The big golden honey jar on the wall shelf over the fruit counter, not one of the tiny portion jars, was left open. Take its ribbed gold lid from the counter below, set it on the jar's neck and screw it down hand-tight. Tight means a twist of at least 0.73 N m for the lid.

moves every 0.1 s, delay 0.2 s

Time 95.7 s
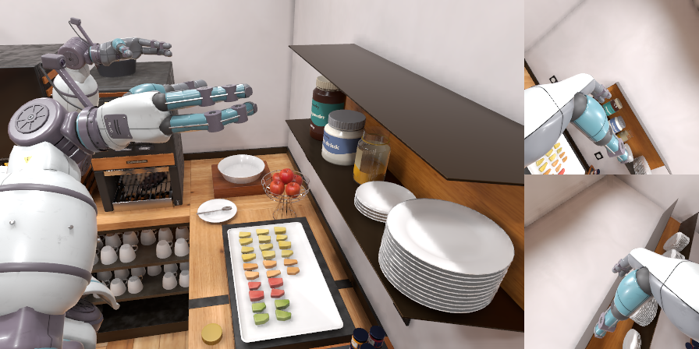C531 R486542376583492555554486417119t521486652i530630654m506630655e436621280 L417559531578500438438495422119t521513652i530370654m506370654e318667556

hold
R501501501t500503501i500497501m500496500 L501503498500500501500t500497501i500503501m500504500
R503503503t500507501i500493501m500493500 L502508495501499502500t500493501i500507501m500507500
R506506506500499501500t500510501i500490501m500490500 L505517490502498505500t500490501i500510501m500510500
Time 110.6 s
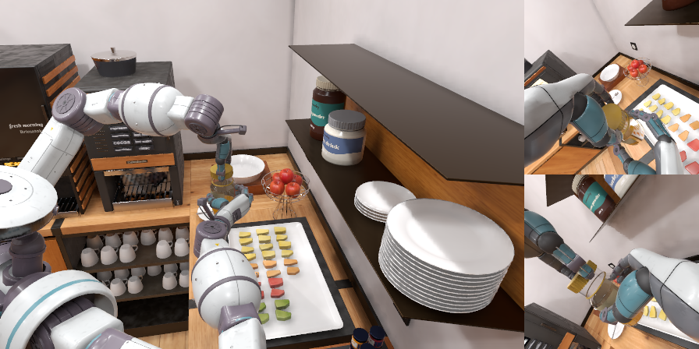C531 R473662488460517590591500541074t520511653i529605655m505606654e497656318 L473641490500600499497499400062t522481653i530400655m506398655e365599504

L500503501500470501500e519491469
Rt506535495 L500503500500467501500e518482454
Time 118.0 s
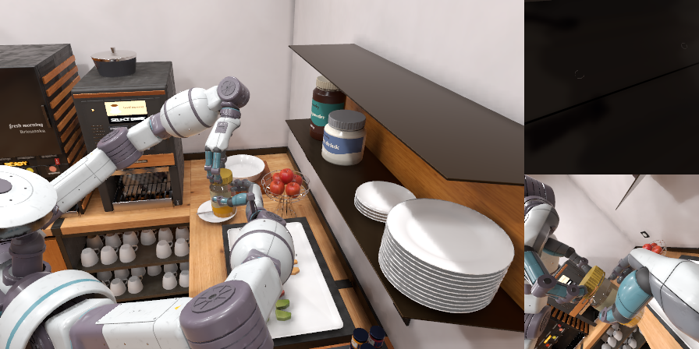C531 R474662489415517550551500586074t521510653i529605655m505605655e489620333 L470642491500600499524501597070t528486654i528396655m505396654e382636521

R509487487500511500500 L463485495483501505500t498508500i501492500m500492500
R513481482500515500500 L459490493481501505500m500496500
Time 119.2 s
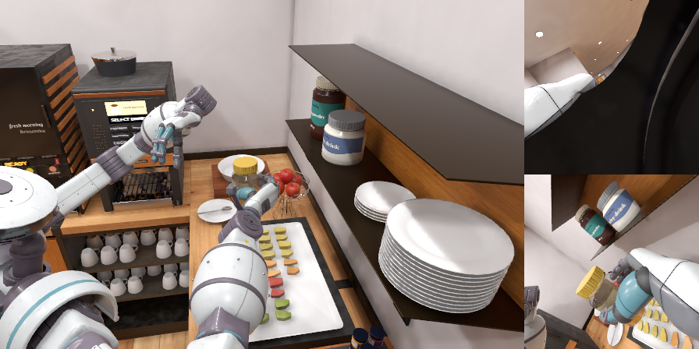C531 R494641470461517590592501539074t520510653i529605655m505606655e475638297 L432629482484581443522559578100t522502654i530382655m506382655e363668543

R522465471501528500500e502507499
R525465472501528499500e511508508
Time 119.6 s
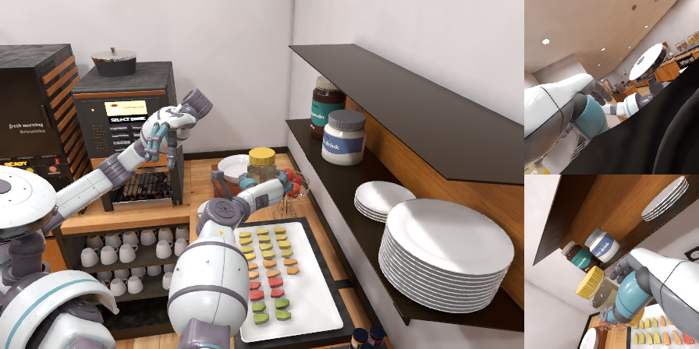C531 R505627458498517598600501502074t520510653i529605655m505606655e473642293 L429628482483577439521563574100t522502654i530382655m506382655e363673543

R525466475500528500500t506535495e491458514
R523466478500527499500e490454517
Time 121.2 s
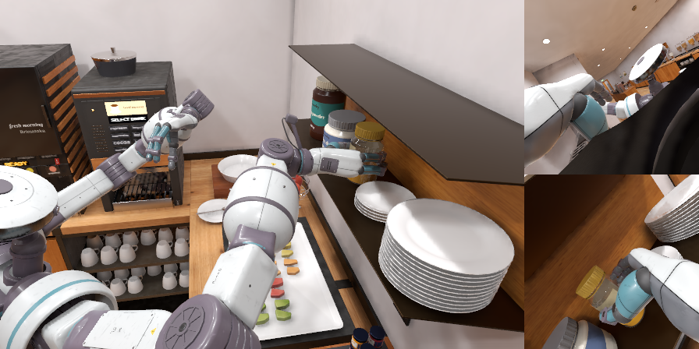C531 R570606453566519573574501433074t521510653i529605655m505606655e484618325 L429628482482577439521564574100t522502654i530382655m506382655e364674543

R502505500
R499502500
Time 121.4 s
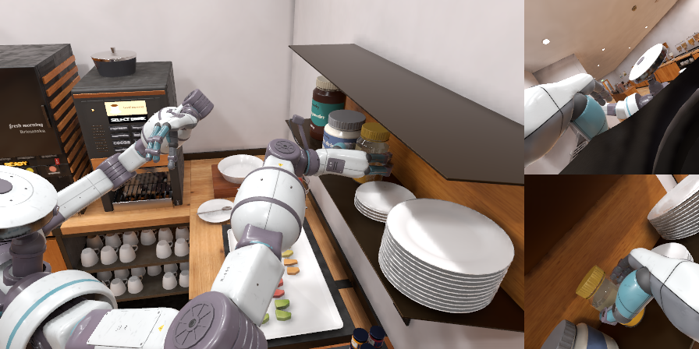C531 R574608454567518572573501432074t521510653i529605655m505606655e487621327 L429628482483577439521564574100t522502654i530382655m506382655e364674543

R499502500
Rt503535495m500489498
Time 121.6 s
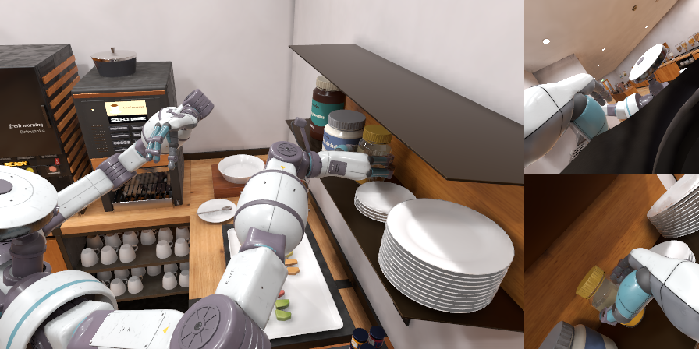C531 R575609454567518572573501432074t521510653i529605655m505605655e487622327 L429628482482577439521564574100t522502654i530382655m506382655e364674543

hold
hold
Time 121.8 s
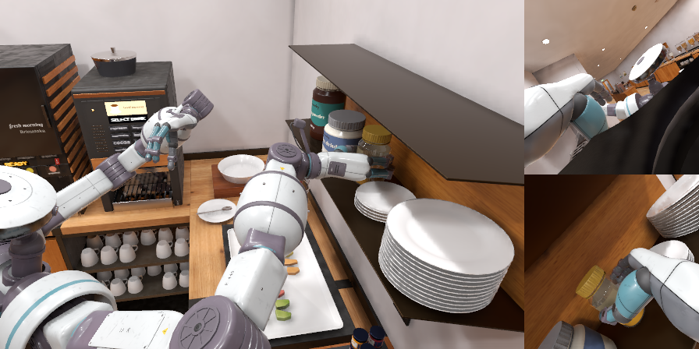C531 R575609453567517572573500432074t521510653i529605655m505606655e488622327 L429628481482577439521564574100t522502654i530382655m506382655e364674543

R500501501
R500502501t501520498i500488499m500494499
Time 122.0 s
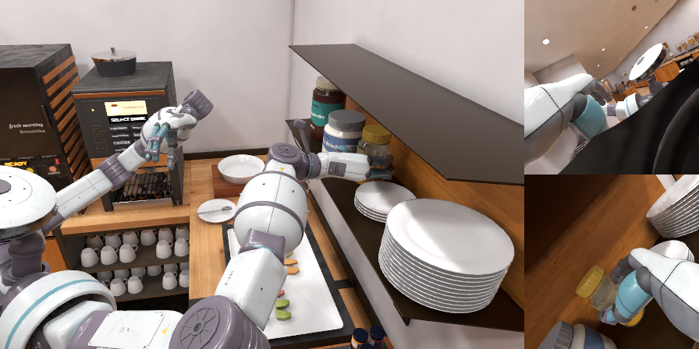C531 R575609454567517572573500432074t521510653i529605655m505605655e488622327 L429628482483577439521564574100t522502654i530382655m506382655e364674543

R500502501t500502500i500499500m500499500
Rt500499500i500501500m500501500
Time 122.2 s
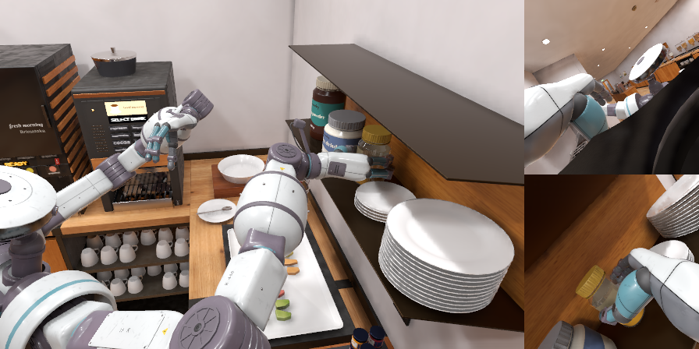C531 R575609453567517572573500432074t521510653i529605655m505605655e488622327 L429628482483577439521564574100t522502654i530382655m506382655e364674543

R500501500t500499500
R500501500
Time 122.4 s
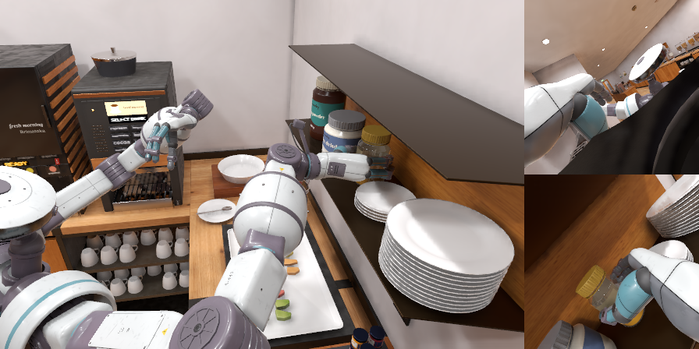C531 R574609453567517572573500432076t521510653i529606654m505606655e488622327 L429628481483577439521564574100t522502654i530382655m506382655e364674543

Rt500499500i500501500m500501500
R498500498t500496500i500504500m500504500
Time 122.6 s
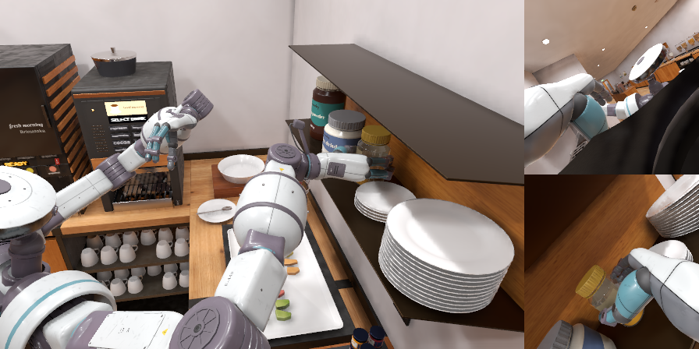C531 R574610453567517572573500432078t522508653i529607655m505607655e488623327 L429628482482577439521564574100t522502654i530382655m506382655e364674543

R496499496t500491500i500508500m500509500
R493499492t500491500i500510500m500510500
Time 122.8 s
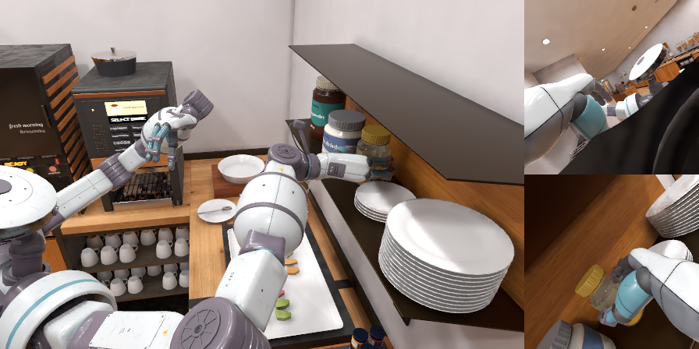C531 R574610453567517572573501432079t522508653i529608655m505608655e488623327 L429628482482577439521564574100t522502654i530382655m506382655e364674543

R488499487
R483498482i500502500m500502500
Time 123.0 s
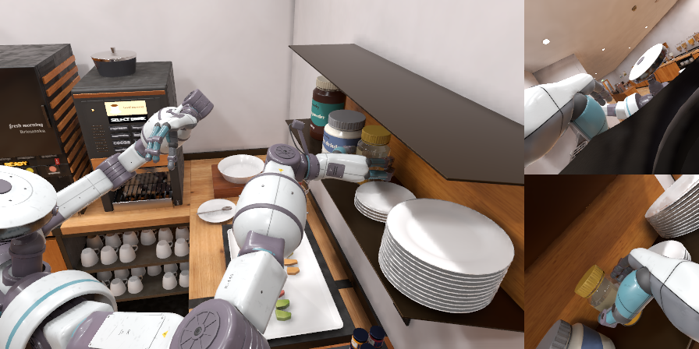C531 R573610453567517572573501432087t522504653i529612655m505612655e488623326 L429628482482577439521564574100t522502654i530382655m506382655e364674543

R478496478
R473496477500499500500
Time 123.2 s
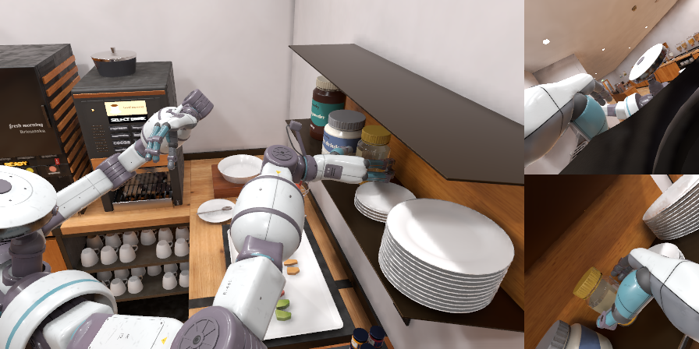C531 R571610450567517572573501432099t521499653i529618655m505618655e487626323 L429628482483577439521564574100t522502654i530382655m506382655e364674543

R468495477500497500500
R465495478500496500500
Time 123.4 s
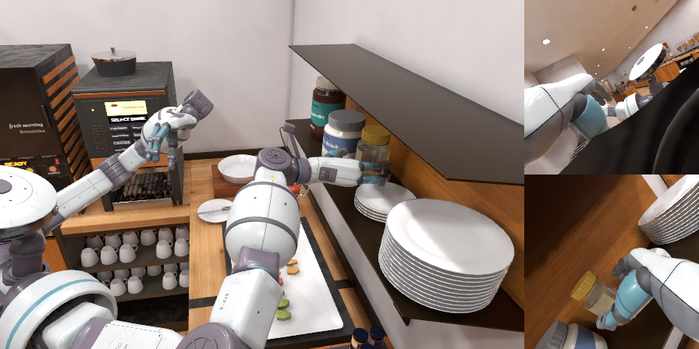C531 R567609446567517572573501432100t521498653i529618655m505618655e487629319 L429628482483577439521564574100t522502654i530382655m506382655e364674543

R463495478499496500500
R464495479499496500500
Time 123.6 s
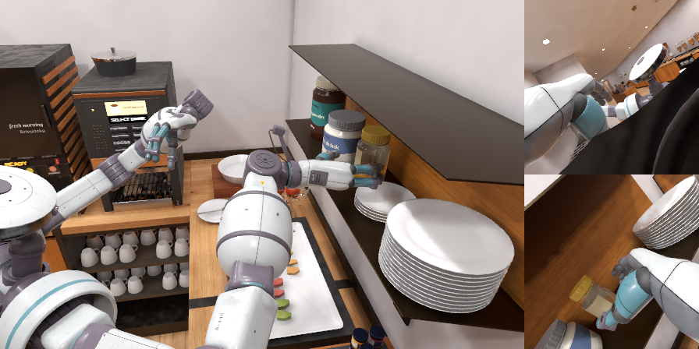C531 R560608441566517574575500433100t521498653i529618655m505618655e487635314 L429628482483577439521564574100t522502654i530382655m506382655e364674543

R467495482500496501500
R474496486500496501500
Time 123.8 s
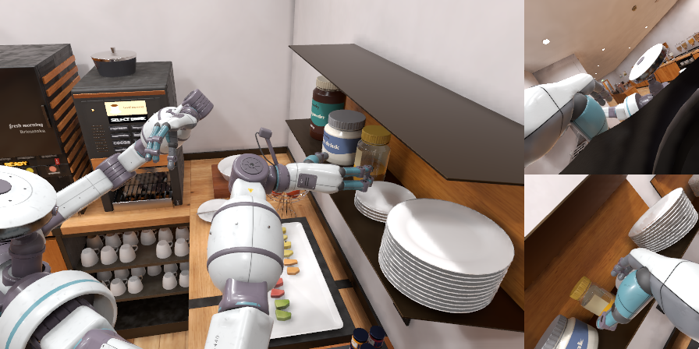C531 R552607436563517575577500436100t521498653i529618655m505618655e487643310 L429628482483577439521564574100t522502654i530382655m506382655e364674543

R482497490
R490498495
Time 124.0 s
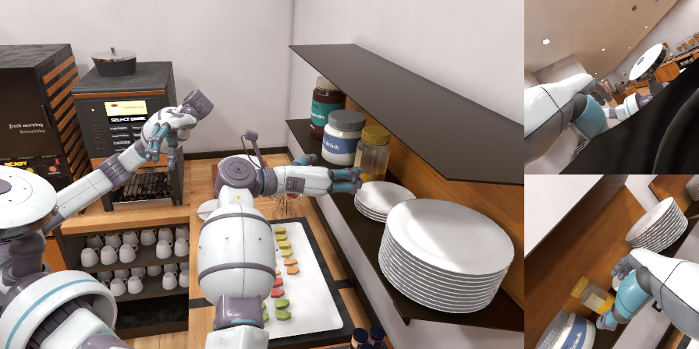C531 R544606432561517577578500438100t521498653i529618655m505618655e488649307 L429628481483577439521564574100t522502654i530382655m506382655e364674543

R496499499
hold
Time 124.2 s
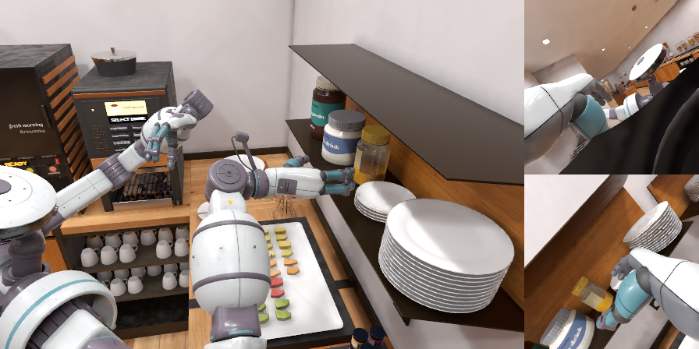C531 R540605430560517578580500439100t521498653i529618655m505618655e489653307 L429628481483577439521564574100t522502654i530382655m506382655e364674543

hold
hold
